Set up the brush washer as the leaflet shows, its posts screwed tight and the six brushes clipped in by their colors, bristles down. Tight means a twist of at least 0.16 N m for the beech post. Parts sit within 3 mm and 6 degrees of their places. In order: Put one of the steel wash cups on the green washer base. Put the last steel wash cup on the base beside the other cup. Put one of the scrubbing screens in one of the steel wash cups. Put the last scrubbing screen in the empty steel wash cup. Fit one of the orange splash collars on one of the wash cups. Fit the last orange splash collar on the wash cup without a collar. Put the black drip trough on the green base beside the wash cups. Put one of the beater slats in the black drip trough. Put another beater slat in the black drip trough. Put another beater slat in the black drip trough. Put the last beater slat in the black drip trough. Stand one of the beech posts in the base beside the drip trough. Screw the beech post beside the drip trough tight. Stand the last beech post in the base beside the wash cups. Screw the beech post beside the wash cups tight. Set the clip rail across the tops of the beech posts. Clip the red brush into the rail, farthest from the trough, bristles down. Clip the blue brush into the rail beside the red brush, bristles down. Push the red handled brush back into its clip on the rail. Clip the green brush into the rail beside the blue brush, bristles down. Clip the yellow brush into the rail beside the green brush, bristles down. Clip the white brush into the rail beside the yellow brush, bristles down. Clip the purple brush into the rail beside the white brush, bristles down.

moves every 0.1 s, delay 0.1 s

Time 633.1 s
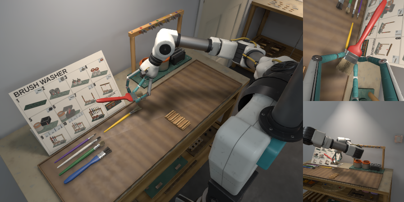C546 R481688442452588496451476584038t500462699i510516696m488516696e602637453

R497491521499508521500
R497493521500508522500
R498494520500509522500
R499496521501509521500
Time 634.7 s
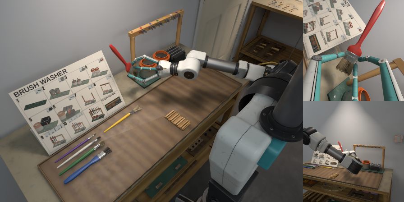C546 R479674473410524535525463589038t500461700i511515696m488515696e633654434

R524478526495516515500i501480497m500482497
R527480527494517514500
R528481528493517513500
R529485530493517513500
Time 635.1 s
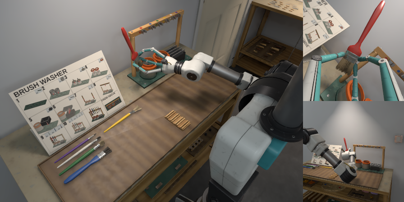C546 R487667482414512550546474585038t500461700i511515696m488515696e634667422

R530488531493517512500
R528494532493517511500e474540454
R525497532493517510500
R517501530494515508500i502480497m499482497
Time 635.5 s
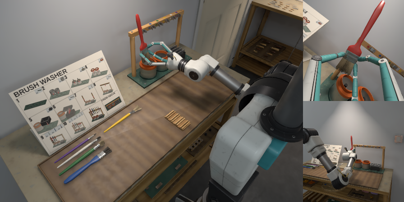C546 R496663494423506564563488577038t500461700i511515696m488514696e630679408

R510501528495512506500e463524476
R502500523497508504500
R498500517498505503500e472511493
R496498509
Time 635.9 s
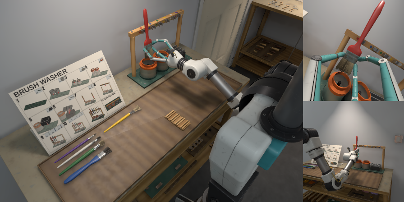C546 R500664503431506572572497569038t500461700i511515696m488514695e618688399

R498499504500502501500
R499498500
hold
hold
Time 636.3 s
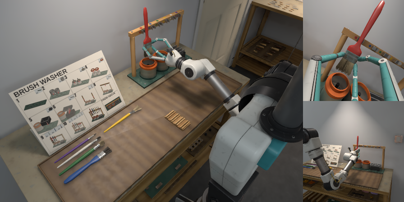C546 R499664505433505574574498568038t500461700i511515696m488514695e613690397

hold
hold
R500497498
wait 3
R499498500501498501500
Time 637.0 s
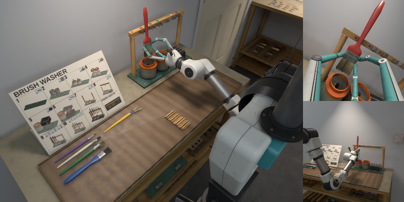C546 R499664505433505574574498567038t500461700i511515696m488514695e613691397

R498498502502497502500
R496499505502495502500
R495501506502495503500
R494500507502496502500
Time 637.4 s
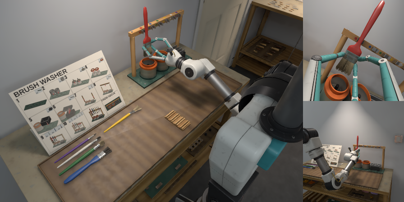C546 R498664506431503572572498569038t500461700i511515696m488514695e616689400

R495501506502497502500
R495500505
R495499503
R496498503
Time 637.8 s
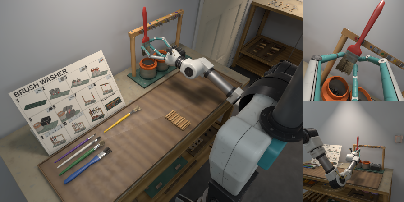C546 R497664508428500569569498572038t500461700i511515696m488514695e620684407

R497497502
hold
hold
hold
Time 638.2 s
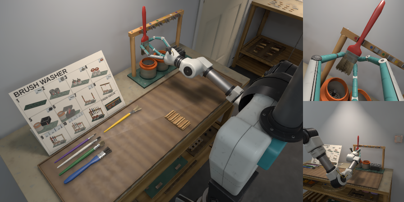C546 R495664510428500569569498572038t500461700i511515696m487514695e619683409

hold
R499499500500499500500
R498499501
R498499502501498500500
R497499502
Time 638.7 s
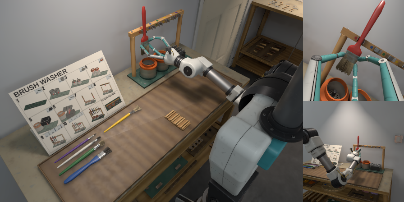C546 R495664510427500569569498573038t500461700i511515696m487514695e620683410

R497498502
R497498501500499500500
R497498500
R497497500
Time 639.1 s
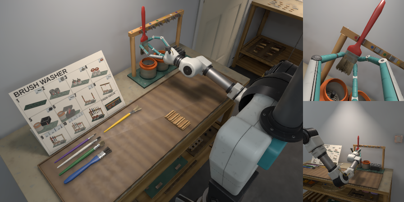C546 R494664511426499568568498574038t500461700i511515696m487514695e621681412

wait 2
R498497499
R497497499
hold
R500498498
hold
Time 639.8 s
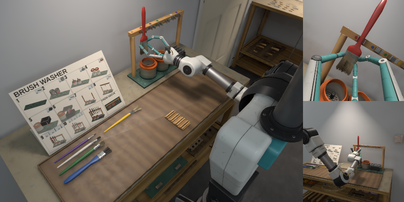C546 R494664511426499567567498574038t500461699i511515696m487514695e621680413

Rt499530493i503480498m500482498
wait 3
Rt500517497i500492499m502493499
R499498499t500502500i500499500m500499500
Rt500499500i501500500m499500500
Rt500498500i502500500m498500500
Rt500499500i503500500m497500500
Rt500498500i503500500m497501500
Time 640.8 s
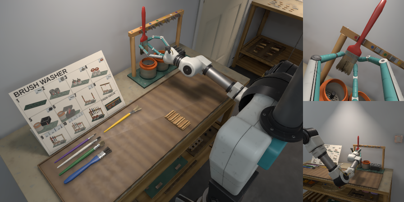C546 R494664511426499567567498574042t500458700i512516696m487516696e621680413

Rt500493500i515504502m485505502
Rt500490500i527508503m475508503
Rt500494500i525507503m472508503
R500499499t500500499i512503502m487503502
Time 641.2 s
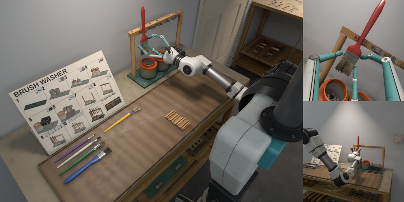C546 R494664512426499567567498574065t500451700i527520698m472520698e621680414

Rt500504500i502499501m499499501
Rt500504500
Rt500504501
Rt500503500
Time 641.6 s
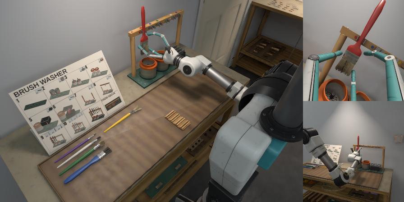C546 R494664512426499567567498574079t500452700i539523700m460523700e621680414

hold
hold
R504498491501499499500
R508498482501498498500
R510499471501495496500
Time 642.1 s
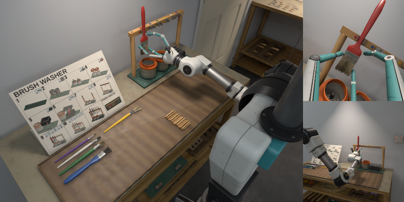C546 R494664511426499567567498574077t500455700i539523700m461522700e621680414

R508500462502492493500
R502500453502488490500
R495500446502485487500t500503500i498498500m503498500
R485500444501483486500t500508500i493496500m507496500
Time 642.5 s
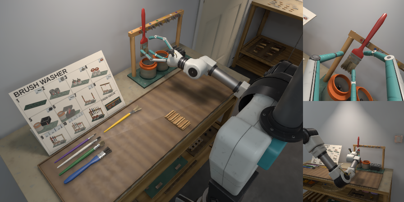C546 R497665501422503562562492578077t500455700i539523700m461523700e631676413

R477502445500482485500t500512500i489494500m511494500
R470505447499482484500t500512500i489494500m511494500
R467507449498483483500t500501500i498499500m502499500
R465509450497483483500t500507499i491495498m509495498
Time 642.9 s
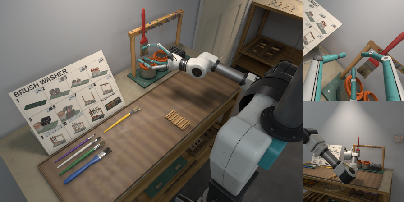C546 R491667483413516547544483588053t500467700i529517700m471517700e637666421

R465510450497484483500t500503500i497498500m503498500
R465510449498484483500t500505500i496497500m505497500
R466509447498484482500t500504499i495497499m505497499
R466507445498483482500t500512497i485491495m516491495
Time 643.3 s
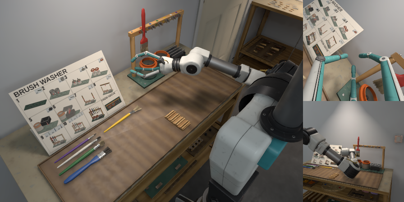C546 R480671467411533531525479595042t500472699i524514699m476514700e631660430

R468507445499483482500t500501500i500501500m499500500
R469508444499483483500i505503502
R471509444499483483500
R471509444499484483500t500498501
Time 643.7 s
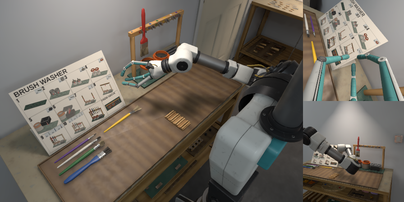C546 R470675449415551515504478597034t500476699i520512699m480511699e618660437

R472509446500484482500e443501510
R471509446500484482500
R470509446500484482500
R469509446500484482500
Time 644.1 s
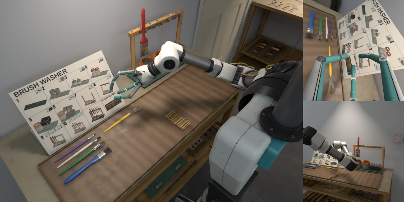C546 R462679431425566500482479596039t500474700i522513700m477513699e600660440

R468510446501484482500
R468511445502485481500
R468511444503485481500e424488490
R469510443504486481500
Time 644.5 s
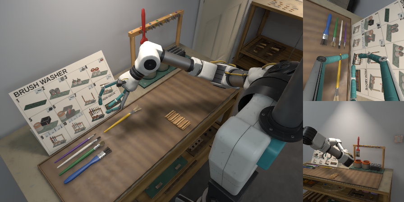C546 R453684413440579489462484591039t500474700i522513700m477513699e577658440

R470510442505487481500
R471511441507488481500
R472512440508489481500e425479467
R474515438509490481500
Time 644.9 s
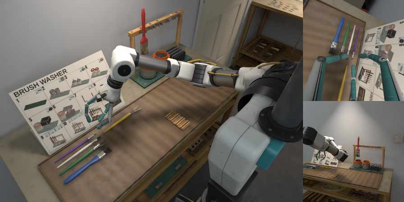C546 R445688395460591485446490584039t500474700i522513700m477513699e552653434

R476517437510491481500
R478519437511491482500
R480521440512491483500
R483522447511492485500
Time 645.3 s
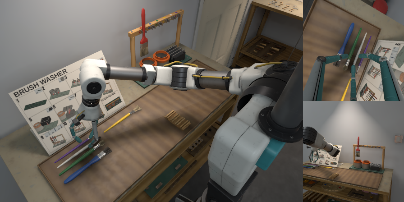C546 R438694376482598492436494576039t500474700i522513700m477513699e529645420

R487523455510493488500e460487447
R492521467507495491500
R496518476505497494500
R498512487503498497500
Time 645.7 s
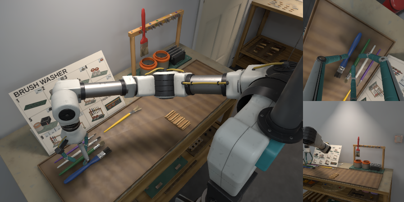C546 R434701362497600502429496570039t500474700i522513700m477513699e514640403

hold
hold
hold
R501499499
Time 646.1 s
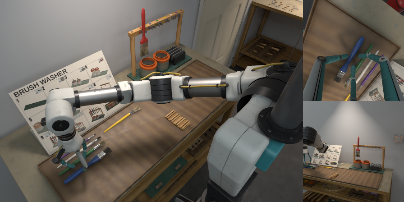C546 R434704359500600505427497569039t500474700i522513700m477513699e512640398

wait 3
R501500500
hold
hold
R502500499
R502501499500501500500
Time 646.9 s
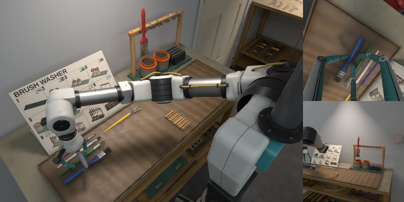C546 R434704359500600505427497569039t500474700i522513700m477513699e512640399

R503503499
R502504499500501499500
R501505498
R500506498
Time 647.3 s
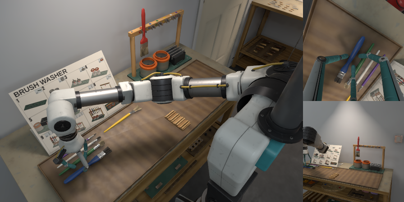C546 R434705359500600505428497569039t500474700i522513700m477513699e512640399

R500507498
R501506498
R502505498
R502504498
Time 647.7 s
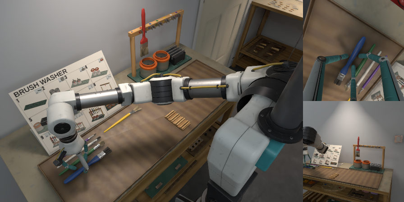C546 R434708359501600505428497569039t500474700i522513700m477513699e512641398

R502503499
R501502500
R501502500
hold
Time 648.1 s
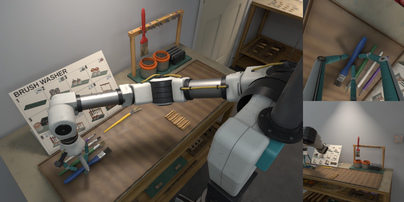C546 R435709358501600505428497569039t500474700i522513700m477513699e513642398

R501502500
hold
hold
R501500499
